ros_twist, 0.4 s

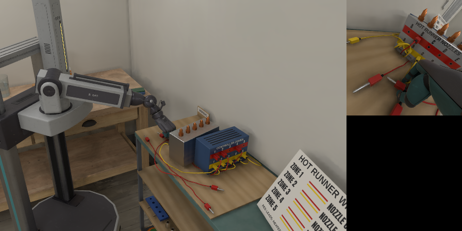R 565 269 876, 3 14 -99, 96 -28 -1, 8, tips 15 29 122, 15 68 123, 6 37 87, -8 32 78, -18 32 70. Base. Camera 1206 -1182 1884, -35 80 -48, 92 40 1

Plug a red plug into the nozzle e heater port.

twist: {linear: {x: 0.000, y: 0.000, z: 0.000}, angular: {x: 0.00, y: 0.00, z: 0.00}}
gripper: {position: 0.003}
thumb: {thumb_x: 0.000, thumb_y: 0.011, thumb_z: 0.000}
index: {index_x: -0.001, index_y: 0.016, index_z: 0.001}
middle: {middle_x: 0.000, middle_y: 0.000, middle_z: 0.000}
ring: {ring_x: 0.000, ring_y: 0.000, ring_z: 0.000}
little: {little_x: 0.000, little_y: 0.000, little_z: 0.000}
cmd_vel: {linear: {x: 0.000, y: 0.000}, angular: {z: 0.000}}
